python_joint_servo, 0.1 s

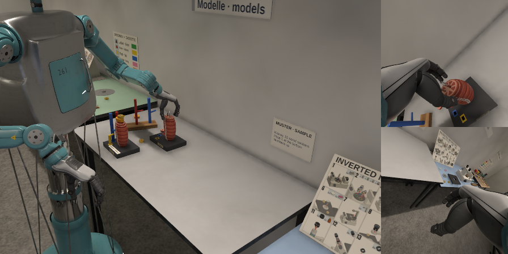R joints -17 59 -5 121 30 -53 36, 367 -370 176, 1 0 -100, 100 0 1, 65, tips 15 7 125, 21 87 126, 4 87 125. L joints 9 44 -32 115 3 -94 87, 393 350 157, 2 2 -100, -65 -76 -3, 58, tips 15 -8 125, 22 -81 126, 4 -81 126. Torso joints 489. Base. Camera 851 -1048 750, -22 89 -41, 97 25 0
right.servo_j([-0.297, 1.022, -0.083, 2.105, 0.531, -0.926, 0.628])
right.gripper.move(0.065)
right.move_thumb(0.015, 0.007, 0.125)
right.move_index(0.021, 0.087, 0.126)
right.move_middle(0.004, 0.087, 0.125)
left.servo_j([0.163, 0.771, -0.556, 2.014, 0.044, -1.633, 1.516])
left.gripper.move(0.058)
left.move_thumb(0.015, -0.008, 0.125)
left.move_index(0.022, -0.081, 0.126)
left.move_middle(0.004, -0.081, 0.126)
torso.move(0.489)
base.move(0.000, 0.000, 0.000)

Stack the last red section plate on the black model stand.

left.gripper.move(0.056)
left.move_thumb(0.015, -0.011, 0.125)
left.move_index(0.022, -0.082, 0.126)
left.move_middle(0.004, -0.082, 0.126)
